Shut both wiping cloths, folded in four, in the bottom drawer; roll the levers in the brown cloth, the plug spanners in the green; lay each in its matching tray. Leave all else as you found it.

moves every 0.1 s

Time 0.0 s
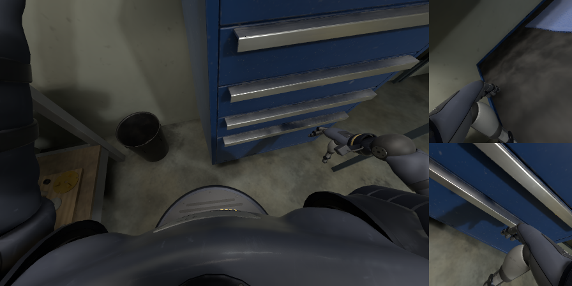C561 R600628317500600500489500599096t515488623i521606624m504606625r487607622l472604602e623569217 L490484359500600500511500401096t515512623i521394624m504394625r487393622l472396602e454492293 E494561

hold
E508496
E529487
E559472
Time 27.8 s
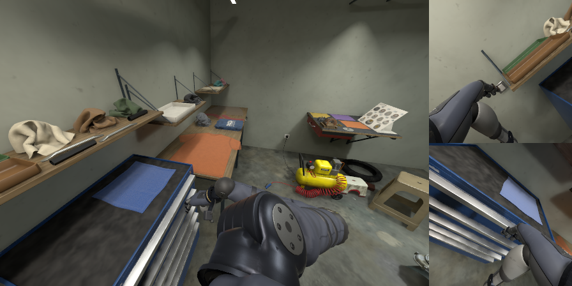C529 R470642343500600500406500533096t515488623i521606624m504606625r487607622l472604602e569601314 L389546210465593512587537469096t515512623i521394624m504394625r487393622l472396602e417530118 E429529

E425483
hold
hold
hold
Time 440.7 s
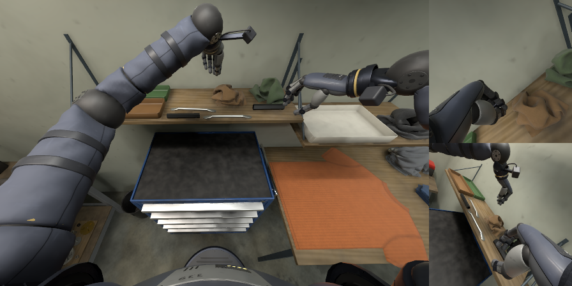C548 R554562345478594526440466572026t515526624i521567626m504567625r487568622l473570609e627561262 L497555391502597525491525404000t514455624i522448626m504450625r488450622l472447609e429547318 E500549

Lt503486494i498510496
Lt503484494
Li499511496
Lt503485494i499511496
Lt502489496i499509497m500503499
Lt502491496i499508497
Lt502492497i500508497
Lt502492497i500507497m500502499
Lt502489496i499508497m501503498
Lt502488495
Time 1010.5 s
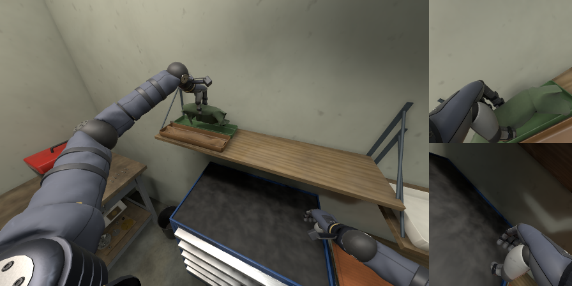C534 R593653323502599515515485598038t515521624i521573626m504573625r488573621l473575609e622585222 L481559418509597523463525410039t519498624i521443627m507445628r488446622l472412610e414549333 E526534

L499515507500497500500
L498518504
L498519502500498500500
L498520500500498500500
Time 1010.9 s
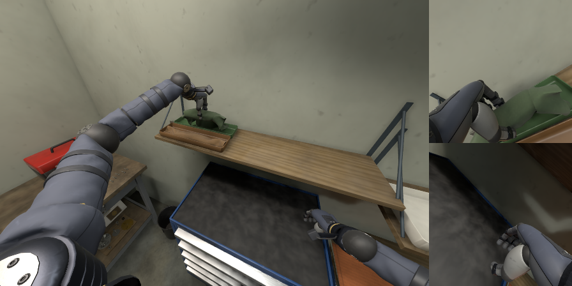C534 R593653323502599515515485598038t515521624i521573626m504573625r488573621l473575609e622585222 L480568420509597523466524409039t519498624i521443627m507445628r488446622l472412610e414553333 E526534

L498519500
L498518503
L499515508
L500512513500501500500
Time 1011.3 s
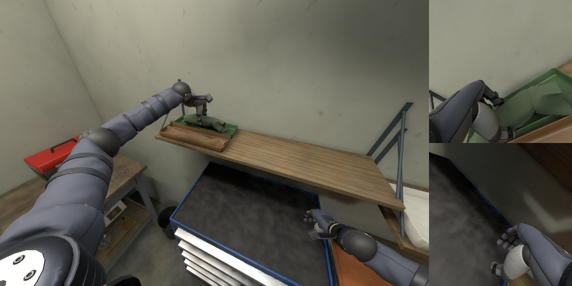C534 R593653323502599515515485598038t515521624i521573626m504573625r488573621l473575609e622585222 L480575422508597523466524409039t519498624i521443627m507445628r488446622l472412610e413556333 E526534

L502510516499502500500
L502509517499502500500
L502509517499502500500
L501509515500503501500
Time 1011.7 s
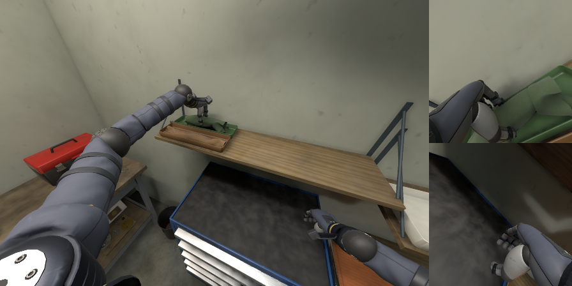C534 R593653323502599515515485598038t515521624i521573626m504573625r488573621l473575609e622585222 L480580430509597521463523410039t519498624i521443627m507445628r488446622l472412610e419557335 E526534

L501508513500503501500
L500506510499502500500
L500504507499502500500
hold
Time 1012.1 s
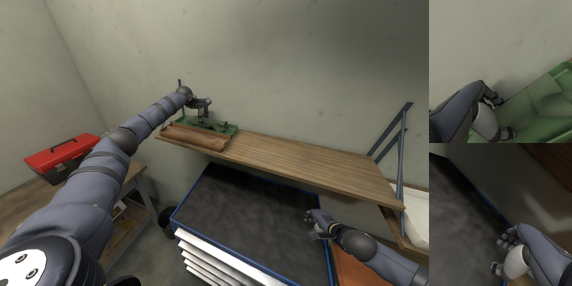C534 R593653323502599515515485598038t515521624i521573626m504573625r488573621l473575609e622585222 L481583434509598519459521411039t519498624i521443627m507445628r488446622l472412610e424558337 E526534

L500499501
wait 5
L500499499
hold
hold
hold
hold
